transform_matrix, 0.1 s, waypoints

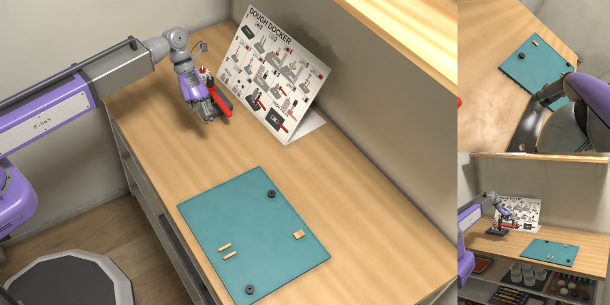R 675 -180 156, 1 0 -100, -25 -97 0, 82, tips 15 -1 122, 24 96 121, 6 95 123, -8 28 64, -17 31 56. Base. Camera 29 -940 1172, 45 44 -78, 70 -71 0
matrix: 0.969 -0.249 0.006 0.675 -0.249 -0.969 -0.001 -0.180 0.006 0.000 -1.000 0.156; gripper: 0.082; thumb: 0.015 -0.001 0.122; index: 0.024 0.096 0.121; middle: 0.006 0.095 0.123; ring: -0.008 0.028 0.064; little: -0.017 0.031 0.056
base: 0.000 0.000 0.000

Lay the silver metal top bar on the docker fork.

matrix: 0.967 -0.255 -0.002 0.712 -0.255 -0.967 0.001 -0.123 -0.002 0.000 -1.000 0.170; gripper: 0.067; thumb: 0.015 0.014 0.123; index: 0.023 0.089 0.123; middle: 0.006 0.086 0.123; ring: -0.008 0.028 0.063; little: -0.017 0.031 0.057
